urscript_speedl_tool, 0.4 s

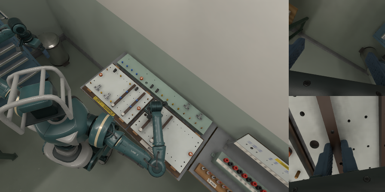R 137 1015 286, 2 100 -2, 75 -3 -66, 16. L -581 853 636, 0 100 0, -94 0 34, 110. Base. Camera 1047, 8 91 40, 100 -9 0

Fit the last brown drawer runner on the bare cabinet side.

speedl(in_tool([0.002, -0.001, 0.047, 0.00, 0.00, 0.00]), a=5) # right
rq_move(254) # right
speedl(in_tool([0.000, 0.000, 0.000, 0.00, 0.00, 0.00]), a=5) # left
rq_move(0) # left
set_base([0.000, 0.000, 0.000])
